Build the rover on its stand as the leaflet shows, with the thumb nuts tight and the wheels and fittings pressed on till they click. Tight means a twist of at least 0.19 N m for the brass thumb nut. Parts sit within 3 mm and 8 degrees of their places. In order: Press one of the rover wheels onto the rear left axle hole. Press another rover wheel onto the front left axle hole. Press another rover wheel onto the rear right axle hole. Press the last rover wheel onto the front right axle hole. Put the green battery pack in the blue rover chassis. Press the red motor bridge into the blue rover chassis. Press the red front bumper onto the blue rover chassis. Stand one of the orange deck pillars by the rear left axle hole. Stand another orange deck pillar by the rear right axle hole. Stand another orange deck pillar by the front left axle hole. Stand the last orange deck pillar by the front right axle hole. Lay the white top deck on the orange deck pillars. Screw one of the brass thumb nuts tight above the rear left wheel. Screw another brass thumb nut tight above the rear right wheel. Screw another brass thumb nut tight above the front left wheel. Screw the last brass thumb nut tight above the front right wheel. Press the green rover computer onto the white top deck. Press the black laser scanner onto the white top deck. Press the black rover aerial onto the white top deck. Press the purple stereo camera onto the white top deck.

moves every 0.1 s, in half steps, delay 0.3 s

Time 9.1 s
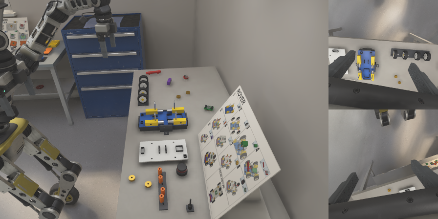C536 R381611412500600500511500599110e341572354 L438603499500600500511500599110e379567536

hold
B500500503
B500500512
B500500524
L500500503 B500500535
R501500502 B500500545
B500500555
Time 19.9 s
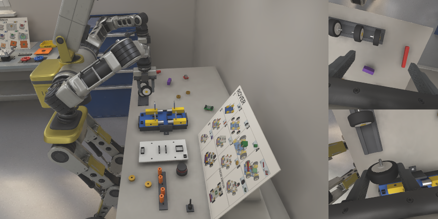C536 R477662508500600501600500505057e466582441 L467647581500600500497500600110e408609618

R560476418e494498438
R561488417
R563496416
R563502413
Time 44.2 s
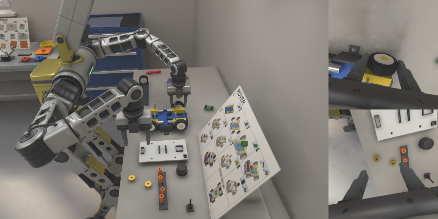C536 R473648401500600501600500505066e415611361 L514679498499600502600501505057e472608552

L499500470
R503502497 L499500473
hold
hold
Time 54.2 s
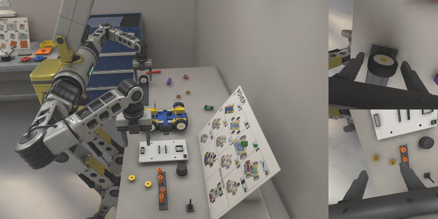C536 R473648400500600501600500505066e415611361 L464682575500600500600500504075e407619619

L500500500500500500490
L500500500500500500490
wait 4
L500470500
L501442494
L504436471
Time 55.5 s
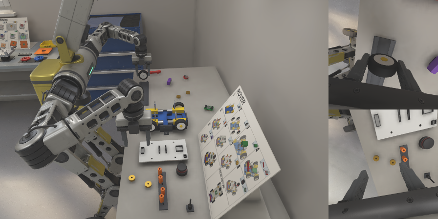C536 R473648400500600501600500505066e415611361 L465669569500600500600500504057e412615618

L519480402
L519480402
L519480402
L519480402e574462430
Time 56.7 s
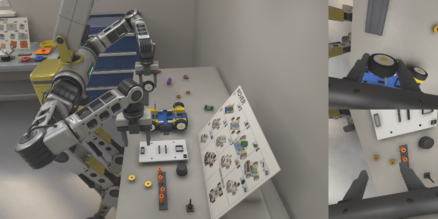C536 R473648400500600501600500505066e415611361 L478655505500600501600500503057e460590574

L502560493e514526491
L500562500e512526496
L498560501
L498556501
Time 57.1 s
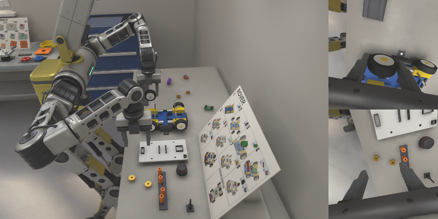C536 R473648400500600501600500505066e415611361 L479666499500600500600500504057e465595567

L500550500
L500528500
L501508502
hold
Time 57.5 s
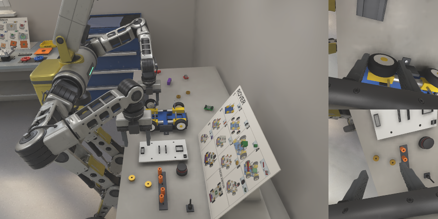C536 R473648400500600501600500505066e415611361 L479678499500600500600500503057e467601566

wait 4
L499500496
L500500490498502501500
L501502482
L500502474500502500500
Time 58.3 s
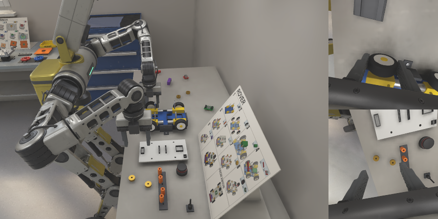C536 R473648400500600501600500505066e415611361 L479679499500600500600500503057e467601566

L499502470
L500502472
L503502475
R500502497 L502502480
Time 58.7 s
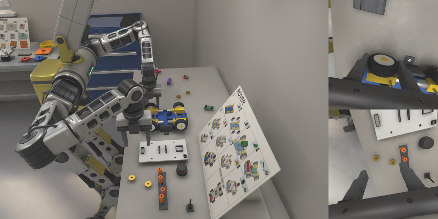C536 R473648400500600501600500505066e415611361 L479679495500600500600500502057e469602562

hold
hold
hold
hold
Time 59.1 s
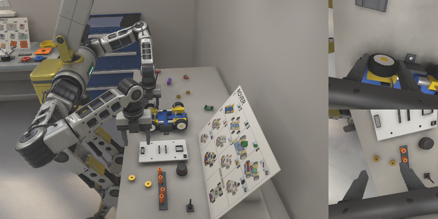C536 R473648400500600501600500505066e415611361 L479679494500600502600500503057e469602560

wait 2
L502502493
L503504503494502499510
L502504506494502499509
hold
R501500502 L501502507
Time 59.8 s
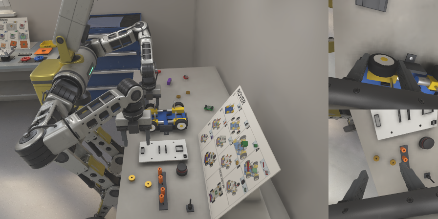C536 R473648400500600501600500505066e415611360 L479679494500600501600500503066e469602562

R501506502 L501498507
R501530502 L501472504
R500558500 L500440503
R499582498 L498418507
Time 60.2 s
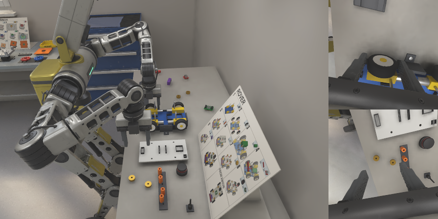C536 R473648400500600501600500505066e415611361 L479679495500600499600500502066e468603563

R499596496502500499500 L498412523e476454525
R503594487502498499500 L493436555
R507582471499496498500 L488464584
R516548441499490498500 L488480600
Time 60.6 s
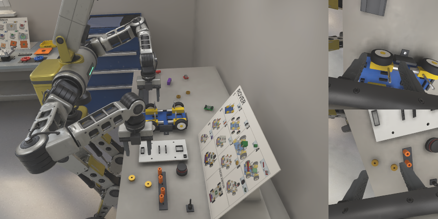C536 R473665400500600501600500505066e413617360 L479663498500600499600500502066e464595568

R523516411500484500500 L489486601e444506589
R526502399500482500500 L488490603e437510587
R527498400499482498522 L488490603500500500500e432518584
R526498402499482498500 L488490603e426522578
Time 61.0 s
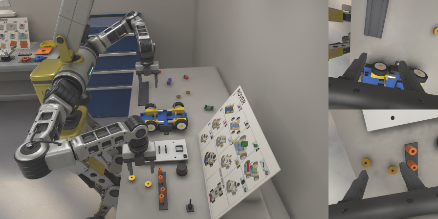C536 R477677387500600501599500513066e410621359 L476657518500600499600500502066e454594587

R527500400499484498500 L488490603e423526570
R527502400499484498500 L488488603
R527506400498482501500 L488490603
R529508402498482501500e543484506 L488490603500500500500
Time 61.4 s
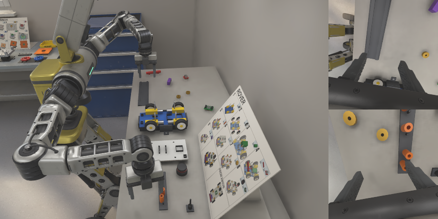C536 R483677365500600502597499526088e411620359 L473654541501600498600499502066e437599605

R528510405499482498500 L489490604
R523510420499486498500 L489488604
R519506441499490498500 L490488598501500502500
R513502469499494498500 L491492584
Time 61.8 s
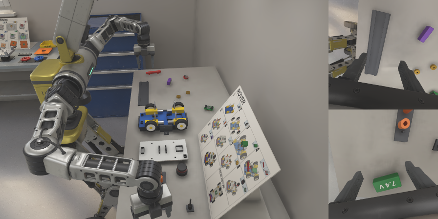C536 R488680343500600501592500538088e420617361 L470652564501600497600499502066e419608615

L495494566
L496496537
R502500499
hold
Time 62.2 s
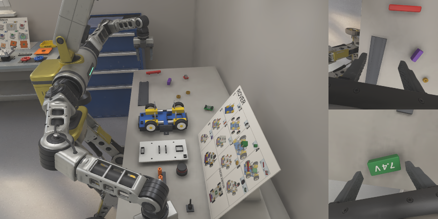C536 R491680334500600501590500543088e426616363 L468650582500600497600500502066e408615618

R500500500 L500500500
hold
hold
hold
